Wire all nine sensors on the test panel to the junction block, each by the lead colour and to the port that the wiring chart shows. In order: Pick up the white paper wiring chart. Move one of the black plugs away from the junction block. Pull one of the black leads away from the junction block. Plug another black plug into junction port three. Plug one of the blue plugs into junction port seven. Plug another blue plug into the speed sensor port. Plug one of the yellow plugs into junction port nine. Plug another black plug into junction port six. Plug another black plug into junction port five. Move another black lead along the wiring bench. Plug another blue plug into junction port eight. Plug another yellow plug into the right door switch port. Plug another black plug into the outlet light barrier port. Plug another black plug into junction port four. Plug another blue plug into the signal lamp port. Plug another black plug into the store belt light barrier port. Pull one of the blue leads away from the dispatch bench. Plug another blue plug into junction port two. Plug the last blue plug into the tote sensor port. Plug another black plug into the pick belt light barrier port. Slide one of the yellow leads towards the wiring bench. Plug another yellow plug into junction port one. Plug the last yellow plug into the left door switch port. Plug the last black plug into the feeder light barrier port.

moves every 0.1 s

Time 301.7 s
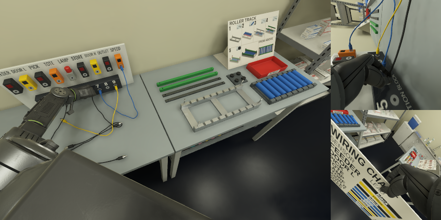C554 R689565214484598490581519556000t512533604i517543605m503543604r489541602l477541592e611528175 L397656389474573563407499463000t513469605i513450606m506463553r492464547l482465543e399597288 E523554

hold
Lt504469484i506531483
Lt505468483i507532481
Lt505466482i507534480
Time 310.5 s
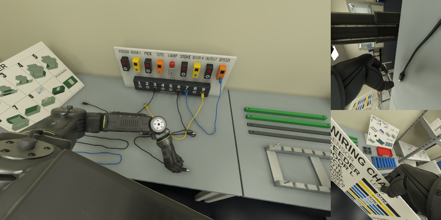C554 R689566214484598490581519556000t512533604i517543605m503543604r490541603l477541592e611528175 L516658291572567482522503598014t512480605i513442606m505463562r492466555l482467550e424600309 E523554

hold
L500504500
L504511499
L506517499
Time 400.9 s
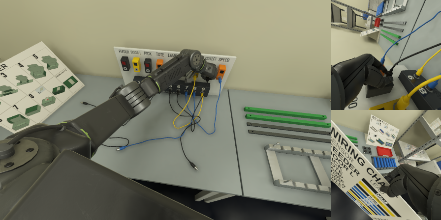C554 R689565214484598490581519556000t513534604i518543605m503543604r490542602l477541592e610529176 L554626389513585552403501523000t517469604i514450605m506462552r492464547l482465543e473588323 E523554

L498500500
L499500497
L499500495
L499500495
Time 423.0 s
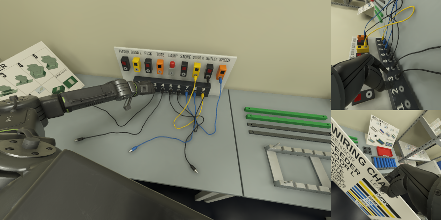C554 R690565214484598490581519556000t512534604i517544605m503543604r489541602l477541591e611529175 L476639379492573568401501486014t513480605i513442606m505464562r492466555l481466549e401583304 E523554

L447473470494478499500
L450474471494478499500l500500501
L457478476495481499500
L468484481496486499500
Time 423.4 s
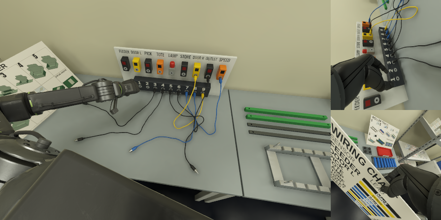C554 R690566214484598490581519556000t512534604i517544605m503543604r489541602l477541591e611529175 L459630370477577559407501463014t513480605i513442606m505463562r492466556l482467550e390570296 E523554

L480491488497491499500l500501500
hold
Rt500530483m501494496
hold
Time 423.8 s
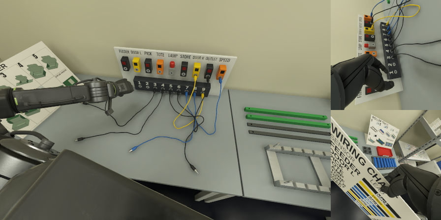C554 R690566214484598490581519556000t512534604i517544605m503543604r489541602l477541591e611529175 L455627367473579555410501456014t513480605i513442606m505463562r492466556l482467550e387564295 E523554

hold
hold
hold
hold
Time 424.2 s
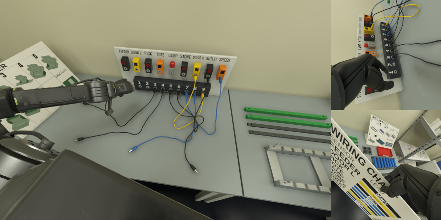C554 R690566214484598490581519556000t512534604i517543605m503543604r489541602l477541591e611529175 L454628367473579555410500455014t513480605i513442606m505463562r492466556l482467550e387564295 E523554

L497500499
hold
hold
hold
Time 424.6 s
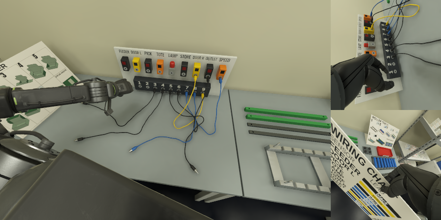C554 R690566214484598490581519556000t512534604i517544605m503543604r489541602l477541591e611529175 L454628367473579555411500455014t513480605i513442606m505463562r492466556l482467550e387564295 E523554

B500499500
B499493500
B496481499
L501499498 B494467498
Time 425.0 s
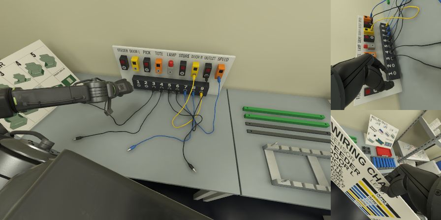C555 R690564213484598489581519555000t512534604i517543605m503543604r489541602l477541591e612529174 L455628366473579555410501455014t513480605i513442606m505463562r492466556l482467550e388564294 E523554

B492456497
B490449496
B489445496
B490446496
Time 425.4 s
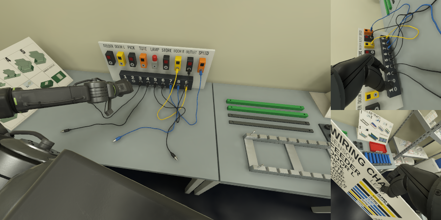C554 R689566214483598490581519556000t512534604i517544605m503543604r489541602l477541591e608529177 L454627367473579555410500455014t513480605i513442606m505463562r492466556l482467550e384564297 E523554

B491452496
B492461497
B494472498
B497485499
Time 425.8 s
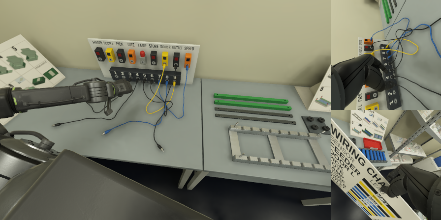C554 R689566214483598490581519556000t512534604i517544605m503543604r489541602l477541591e609529176 L453627367473579555411500455014t513480605i513442606m505463562r492466556l482467550e385564296 E523554

L496501501
hold
hold
hold
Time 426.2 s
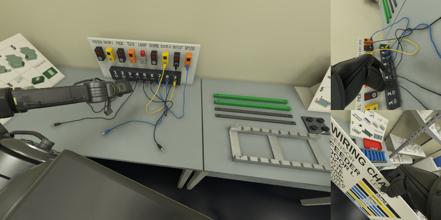C555 R689565214484598490581519556000t512534604i517543605m503543604r489541602l477541591e612529174 L454628367473579555411501455014t513480605i513442606m505463562r492466556l482467550e388564294 E523554

hold
hold
hold
Rt501530483m500495497
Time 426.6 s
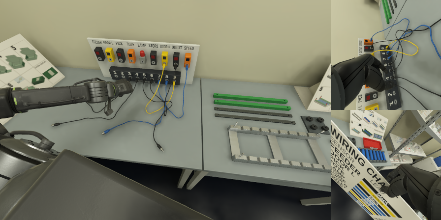C554 R690566214484598490581519556000t512534604i517544605m503543604r489541602l477541591e611529175 L454628367473579555410500455014t513480605i513442606m505463562r492466556l482467550e387564295 E523554

hold
hold
hold
hold
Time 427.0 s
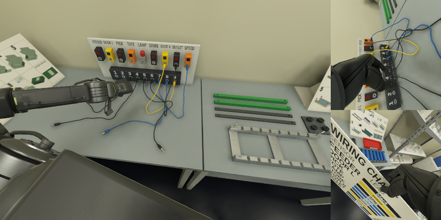C554 R690565214484598490581519556000t512534604i517544605m503543604r489541602l477541591e611529175 L454628367473579555411500455014t513480605i513442606m505463562r492466556l482467550e387564295 E523554

L496501496499495499500
L493504493497490497500
L488508489494483495500
L485510486492478493500
